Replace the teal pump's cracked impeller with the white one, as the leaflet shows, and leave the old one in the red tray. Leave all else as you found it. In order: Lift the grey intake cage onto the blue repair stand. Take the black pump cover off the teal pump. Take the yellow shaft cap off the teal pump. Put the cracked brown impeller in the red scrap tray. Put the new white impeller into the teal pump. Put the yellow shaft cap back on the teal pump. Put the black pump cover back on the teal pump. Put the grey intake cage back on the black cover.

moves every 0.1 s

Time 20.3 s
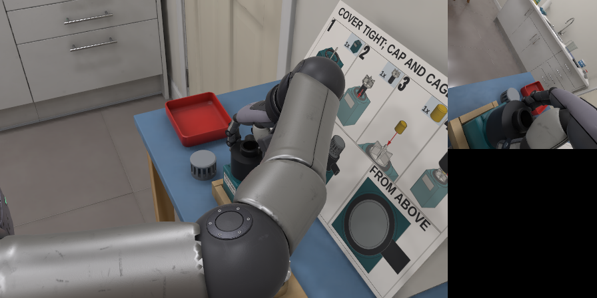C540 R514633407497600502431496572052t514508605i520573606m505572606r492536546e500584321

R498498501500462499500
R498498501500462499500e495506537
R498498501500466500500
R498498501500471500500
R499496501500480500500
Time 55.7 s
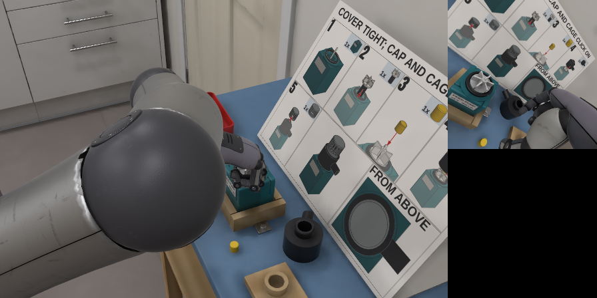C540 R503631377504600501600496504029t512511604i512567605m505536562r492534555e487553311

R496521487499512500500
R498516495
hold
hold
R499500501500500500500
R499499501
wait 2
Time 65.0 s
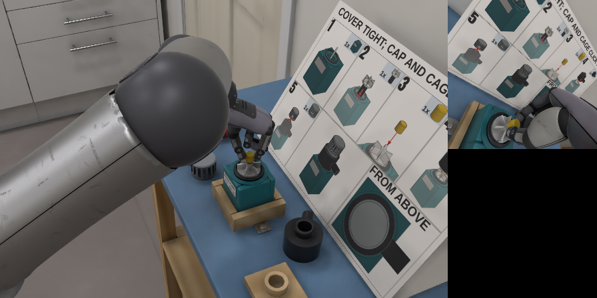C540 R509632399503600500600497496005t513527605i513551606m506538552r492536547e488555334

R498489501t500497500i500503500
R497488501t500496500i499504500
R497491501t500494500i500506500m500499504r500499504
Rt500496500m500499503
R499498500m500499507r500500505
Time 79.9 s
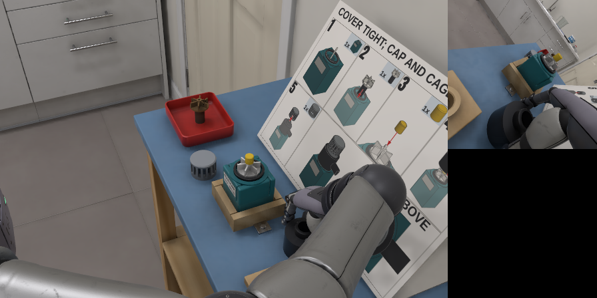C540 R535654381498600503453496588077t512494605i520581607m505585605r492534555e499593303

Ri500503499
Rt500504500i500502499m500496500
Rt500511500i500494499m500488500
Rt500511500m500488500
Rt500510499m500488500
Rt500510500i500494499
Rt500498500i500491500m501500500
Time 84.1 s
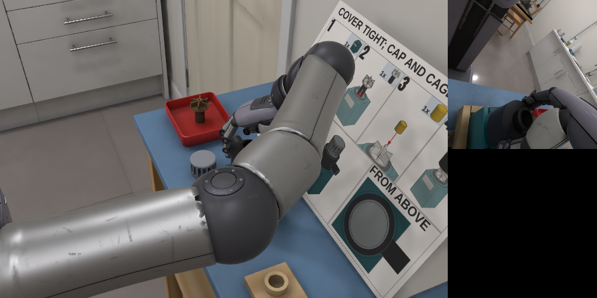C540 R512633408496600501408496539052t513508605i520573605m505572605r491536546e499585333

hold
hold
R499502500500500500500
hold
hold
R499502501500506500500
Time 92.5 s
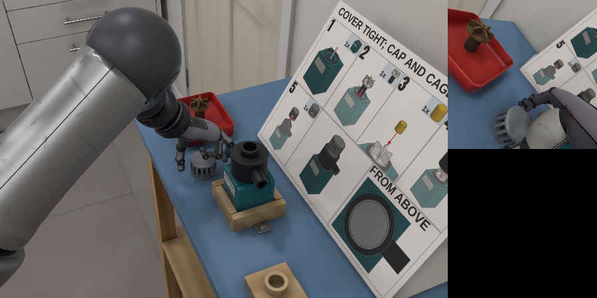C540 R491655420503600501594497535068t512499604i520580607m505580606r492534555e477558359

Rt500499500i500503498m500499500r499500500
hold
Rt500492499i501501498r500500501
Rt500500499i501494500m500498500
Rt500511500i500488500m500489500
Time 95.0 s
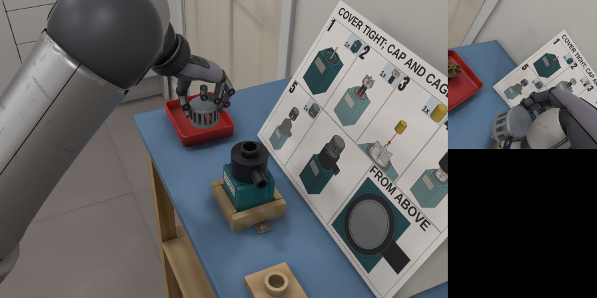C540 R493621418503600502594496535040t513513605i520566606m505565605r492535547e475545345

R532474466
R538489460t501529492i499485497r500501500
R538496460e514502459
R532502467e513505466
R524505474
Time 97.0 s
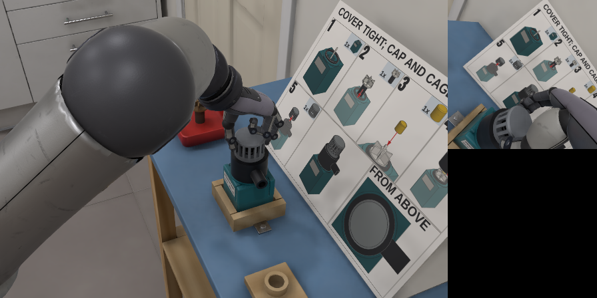C540 R510625399504600502594496535040t513513605i521565605m506565606r492536547e482546326

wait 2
R499502500
R500500500
R500499500
R500498500
R500498500
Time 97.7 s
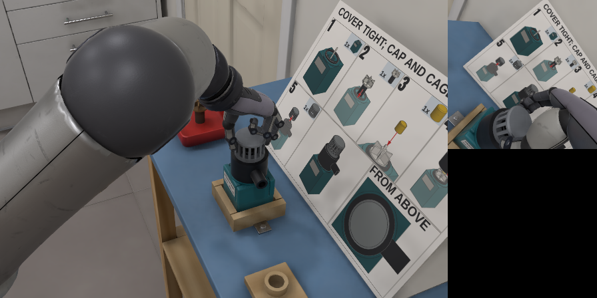C540 R510625399503600502594496535040t513513605i521565605m506565606r492536547e482546326

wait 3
R499497500t502523495i498489498m499489497
R499496500t501508499i499496499m500496499
R499495500t500499500i500501500m500501500
R499492500t500498500i500502500m500502500
R498483501t500497500i500503500m500503500e499498495
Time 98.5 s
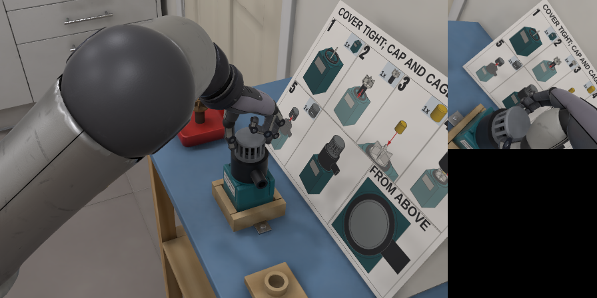C540 R511624399503600502594496535044t513510605i521567605m506567606r492536547e482546326

R497474501t500497500i500504500m500504500
R491463498t500489499i500511500m500512499r500499504
R484457494t500486499i499514500m500515499
R472457488t500489500m500512500r500499504e483484480
R464465485m500505500r500499504e483485479
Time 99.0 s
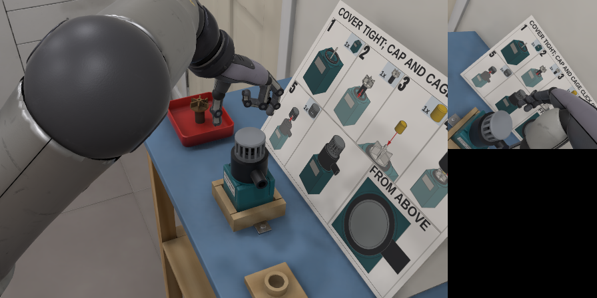C540 R506610397503600502594496535072t513497604i520581606m506582605r492535551e477541320

R465474485r500499504e485488481
R471481488e487491485
R482489493r500500502
R491495497
hold
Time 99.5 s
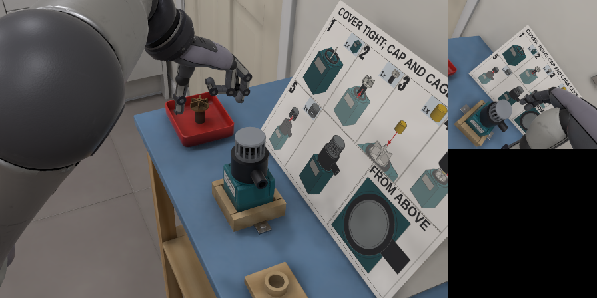C540 R495602393504600502594496535074t513496605i520583605m506582605r492534555e472537314

hold
hold
hold
hold
hold
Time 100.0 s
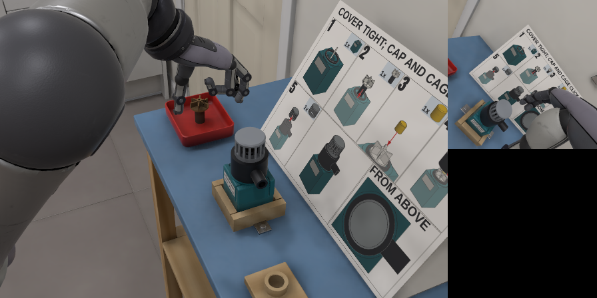C540 R495602393503600502594496535074t513496605i520583605m506582605r492534555e472537314

hold
hold
hold
hold
hold
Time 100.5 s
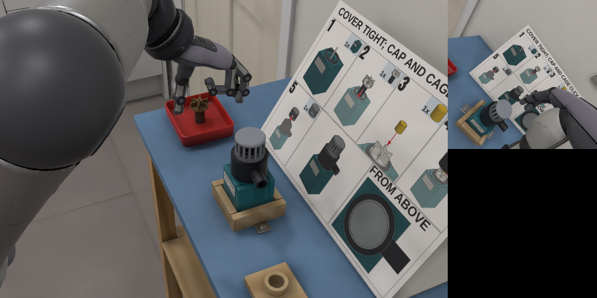C540 R495602393503600502594496535074t513496605i520583605m506582605r492534555e472537314

done
